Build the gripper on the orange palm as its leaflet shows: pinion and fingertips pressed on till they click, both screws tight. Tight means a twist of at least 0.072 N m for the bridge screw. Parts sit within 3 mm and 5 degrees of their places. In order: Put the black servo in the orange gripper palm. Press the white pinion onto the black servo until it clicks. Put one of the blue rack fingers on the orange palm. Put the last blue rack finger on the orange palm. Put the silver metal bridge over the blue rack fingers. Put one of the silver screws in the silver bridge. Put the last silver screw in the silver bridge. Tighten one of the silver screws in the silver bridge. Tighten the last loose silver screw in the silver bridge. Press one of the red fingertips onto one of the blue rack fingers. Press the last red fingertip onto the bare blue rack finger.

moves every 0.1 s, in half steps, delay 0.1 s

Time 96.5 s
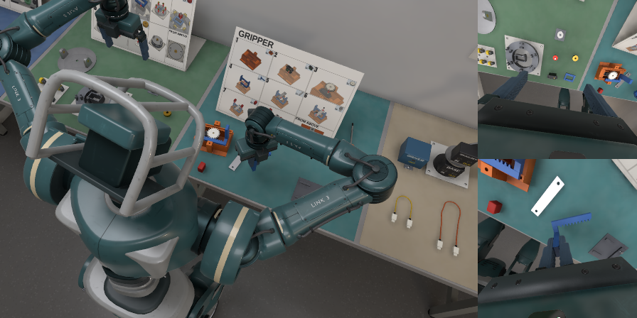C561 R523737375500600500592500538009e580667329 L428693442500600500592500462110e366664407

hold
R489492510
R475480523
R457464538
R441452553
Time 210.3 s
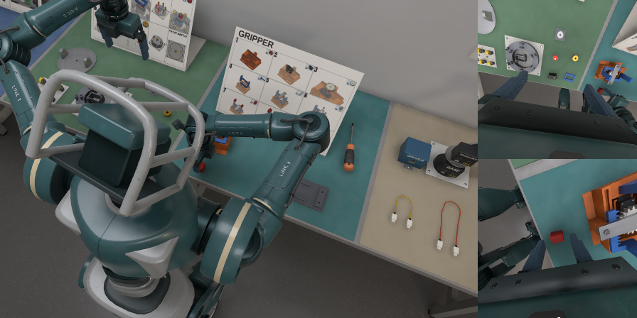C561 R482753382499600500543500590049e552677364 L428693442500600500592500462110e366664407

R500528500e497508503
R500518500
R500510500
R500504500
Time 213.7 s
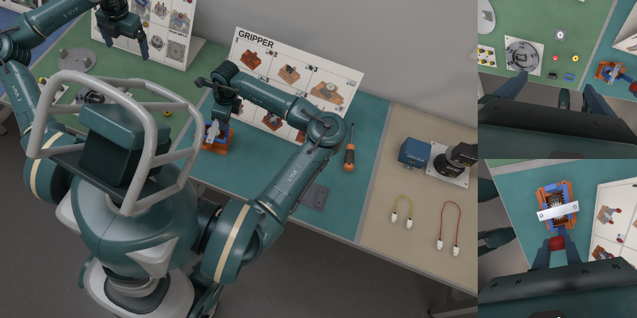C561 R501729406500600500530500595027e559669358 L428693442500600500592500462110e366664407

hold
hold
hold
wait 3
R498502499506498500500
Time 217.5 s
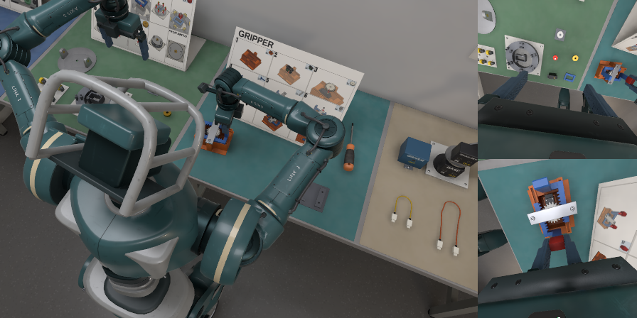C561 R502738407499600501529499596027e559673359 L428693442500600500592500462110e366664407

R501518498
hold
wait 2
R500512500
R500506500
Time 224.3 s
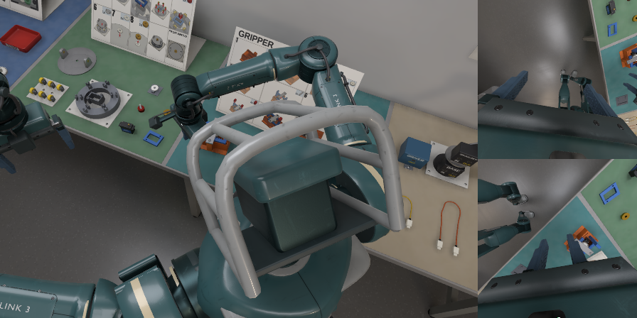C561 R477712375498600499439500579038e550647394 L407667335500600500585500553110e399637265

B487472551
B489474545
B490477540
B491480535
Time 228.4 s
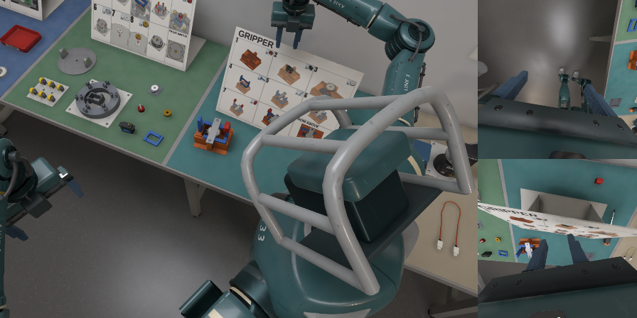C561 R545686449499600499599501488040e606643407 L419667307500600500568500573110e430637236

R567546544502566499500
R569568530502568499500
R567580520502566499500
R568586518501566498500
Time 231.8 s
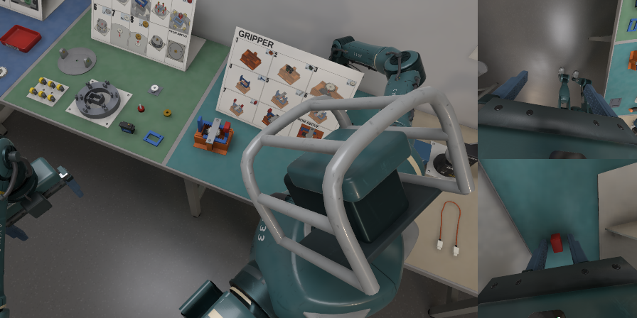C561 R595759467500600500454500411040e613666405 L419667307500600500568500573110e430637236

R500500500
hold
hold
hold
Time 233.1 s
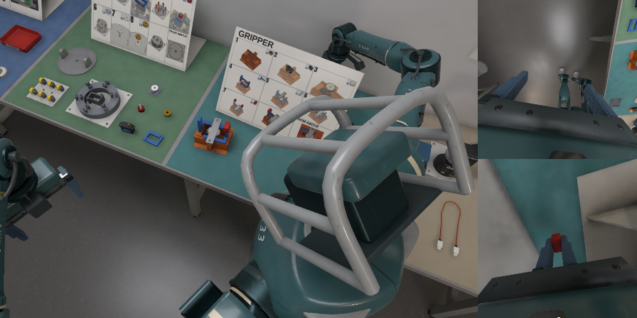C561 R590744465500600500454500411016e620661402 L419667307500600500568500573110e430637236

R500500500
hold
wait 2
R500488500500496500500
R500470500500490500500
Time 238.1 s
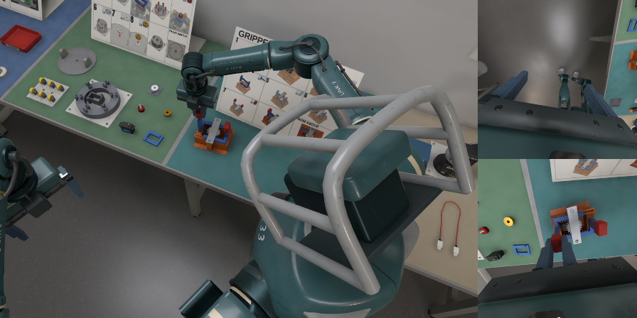C561 R479730414501600504596500472016e551657406 L419667307500600500568500573110e430637236

R497506495522498495500
R497504497516500496500
R498504499509500496500
R500506500
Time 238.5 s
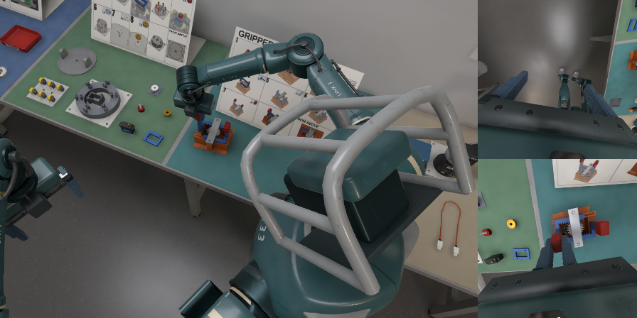C561 R479731413505598519596500473016e547655404 L419667307500600500568500573110e430637236

R501508498
R500508500
hold
R501502502
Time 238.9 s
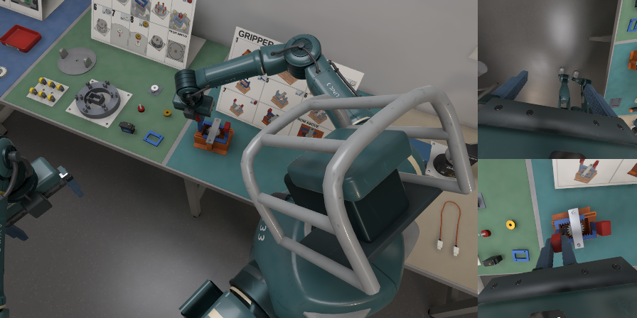C561 R478732413506598521596500473016e546655404 L419667307500600500568500573110e430637236

R501502502496500501500
R501502504491500504500
R501502502484500504500
R501504502480500507500
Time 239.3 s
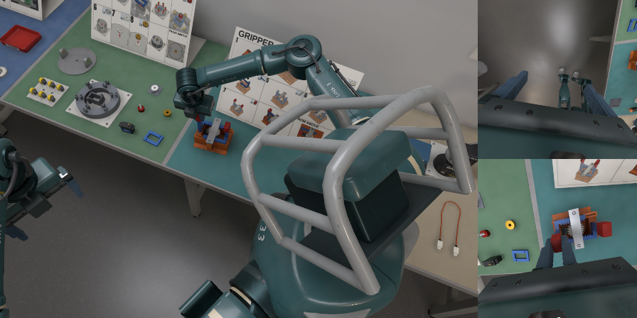C561 R479733413505598518596500473016e547656404 L419667307500600500568500573110e430637236

R502506501476500506500
R500506500478500507500
R500508500486500505500
hold
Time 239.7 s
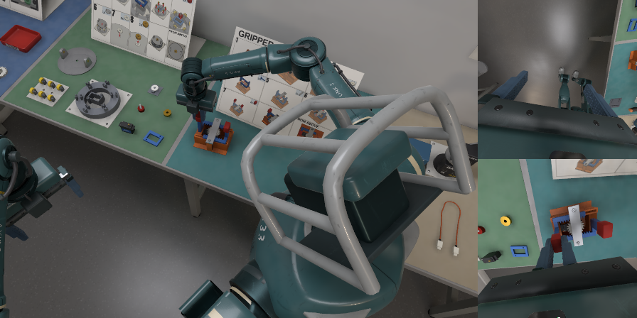C561 R479734414500600502596500473016e551659406 L419667307500600500568500573110e430637236

R500502500
hold
hold
R500506500
R500510500
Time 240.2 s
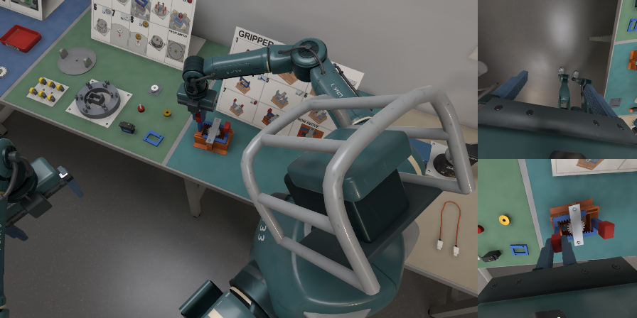C561 R479734414499600500596501473016e551660406 L419667307500600500568500573110e430637236

R500516500
R500522500
R500522500
R501522498
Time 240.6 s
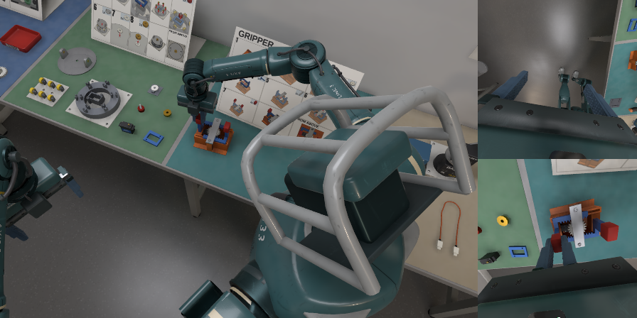C561 R479737414499600500596501473016e551661406 L419667307500600500568500573110e430637236

R500522500
R500518500
hold
hold
hold
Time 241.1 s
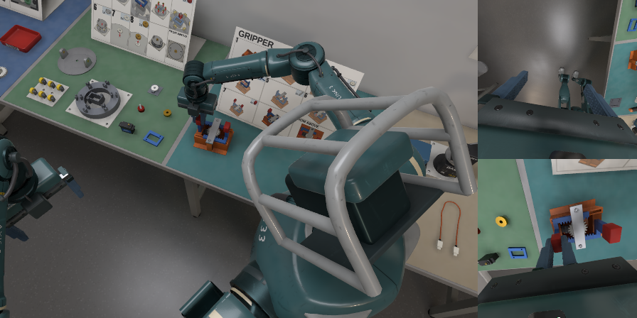C561 R479738414499600500596501473016e550662406 L419667306500600500568500573110e430637236

R502510499
R502504499
R502498501
R500492500
hold
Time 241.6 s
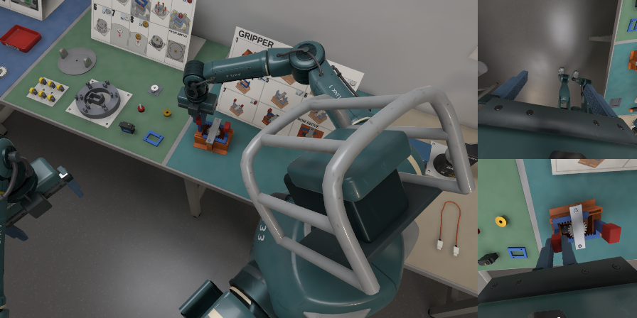C561 R479738414499600500596501473016e551662406 L419667307500600500568500573110e430637236

hold
hold
R500496500
hold
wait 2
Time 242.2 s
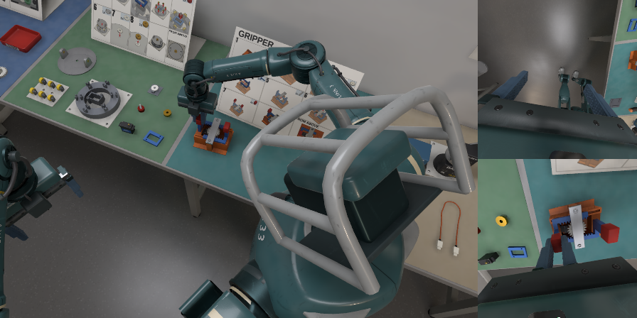C561 R479737414499600500596501473016e551661406 L419667307500600500568500573110e430637236

R500504500
R500508500500500500515
R501506498501500498511
hold
hold
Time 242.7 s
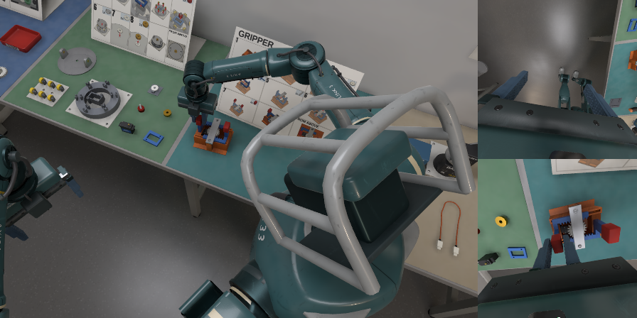C561 R479738414499600500596501473027e551662406 L419667307500600500568500573110e430637236

hold
hold
R500488500
R502472501
R511454497500498500500
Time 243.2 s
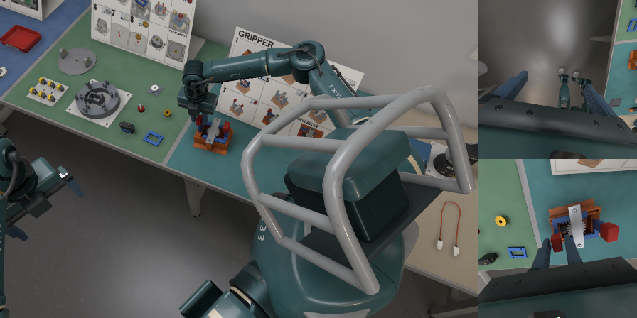C561 R479737414500600500596500473027e551661406 L419667307500600500568500573110e430637236

R525444492500496500500
R548444482500490500500
R573452474500486500500
R589460469498482499500
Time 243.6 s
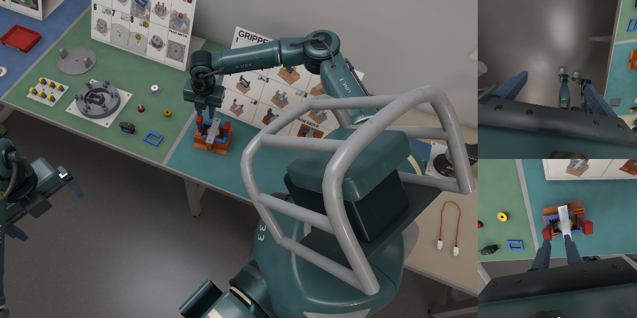C561 R486726411500600501598500478027e558655409 L419667307500600500568500573110e430637236

R595466467498480499500e593472514
R595468467498480499500
R587472467500482500500
R566478476501486498500
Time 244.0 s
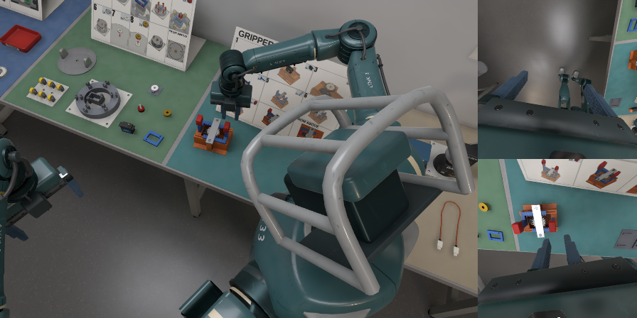C561 R506718404499600500600501492027e577650412 L419667307500600500568500573110e430637236

R543486484499492498500
R522494493499496498500
hold
hold
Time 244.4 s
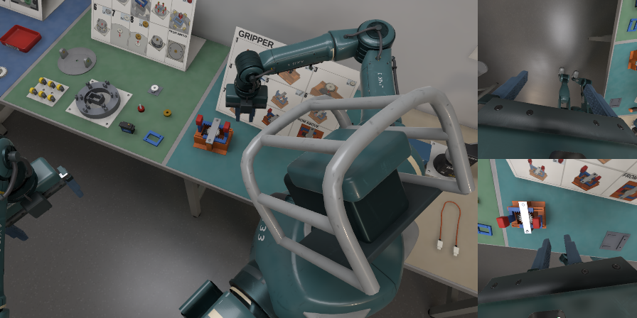C561 R514716401500600500600500497027e588649412 L419667307500600500568500573110e430637236

hold
hold
hold
hold
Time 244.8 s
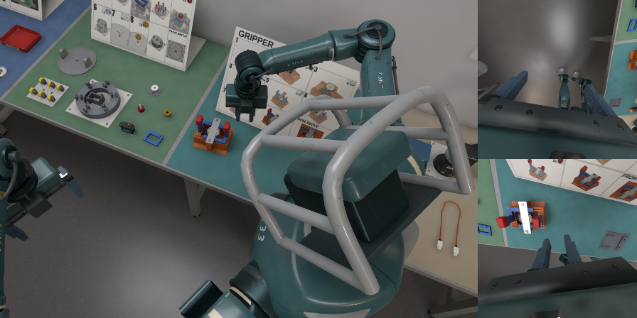C561 R514716401500600500600500497027e588649412 L419667307500600500568500573110e430637236

hold
hold
hold
hold
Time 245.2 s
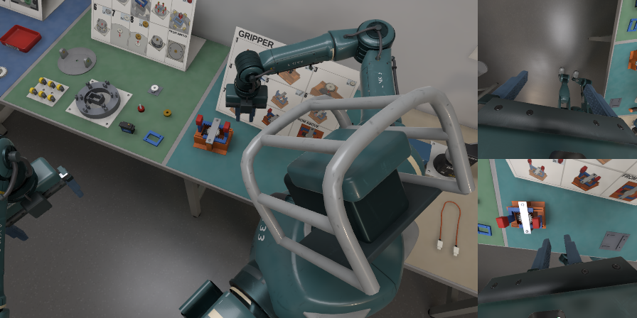C561 R514716401500600500600500497027e588649412 L419667307500600500568500573110e430637236

done
